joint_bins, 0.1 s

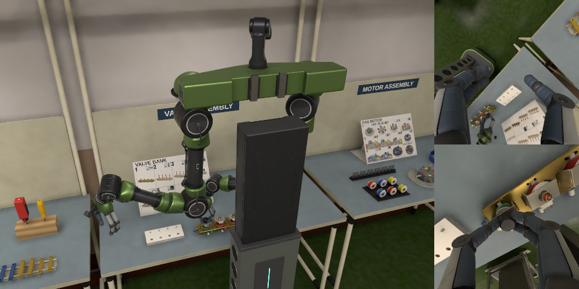R joints -53 0 81 8 -47 167, 327 121 893, -4 -8 -100, -46 -89 9, 19, tips 0 -19 145, 12 16 146, -12 17 146. L joints 93 -4 127 33 -97 134, 123 582 1137, 0 0 -100, 82 57 0, 60, tips 0 39 145, 12 -38 146, -12 -38 147. Torso joints 843. Base. Camera -1059 483 2111, 84 -26 -48, -30 -95 0

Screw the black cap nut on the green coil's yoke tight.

132 130 125 151 115 81 34 128 124 129 128 131 129 128 132 129 128 128 128 128 128 128 122 128 128 128 128 128 128 128 128 128 128 128 128 128
